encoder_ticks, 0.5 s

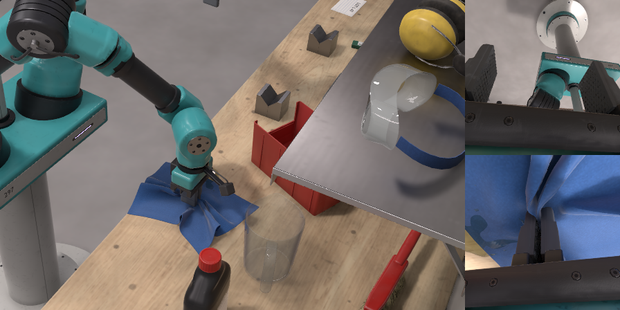R joints -24 44 105 -27 43 45, 600 -36 914, 0 0 -100, 2 -100 0, 3. L joints -17 3 102 -19 81 21, 463 295 1245, 0 0 -100, 0 -100 0, 94. Camera 1182 -1030 2061, -33 68 -66, 86 50 8
1770,2550,3239,1741,2541,2564,3,1855,2087,3209,1827,2972,2288,94

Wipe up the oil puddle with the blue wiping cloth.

1698,2593,3203,1768,2551,2613,1,1855,2086,3209,1827,2971,2287,94
